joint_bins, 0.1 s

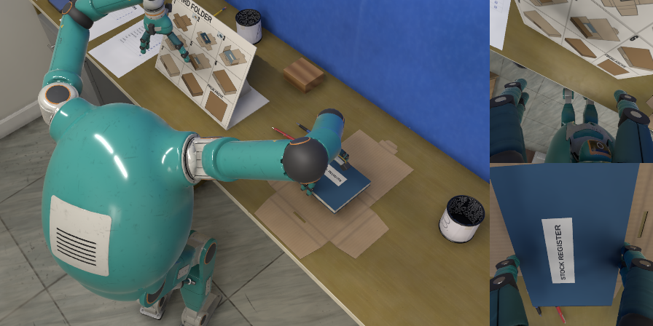R joints 76 139 -73 131 110 -55 -143, 292 -482 55, 1 0 -100, -90 44 -1, 126, tips 0 -85 140, 12 76 145, -12 76 145. L joints 121 54 -47 109 -72 115 -2, 430 91 238, 0 0 -100, 0 -100 0, 126, tips 0 75 145, 12 -74 147, -12 -74 147. Torso joints 329. Base. Camera -574 -694 1302, 53 29 -80, 40 -91 -7

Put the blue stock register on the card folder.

127 132 121 131 126 134 124 255 128 128 128 128 128 128 128 128 128 128 128 128 128 128 128 128 255 128 128 128 128 128 128 128 128 128 128 128 128 128
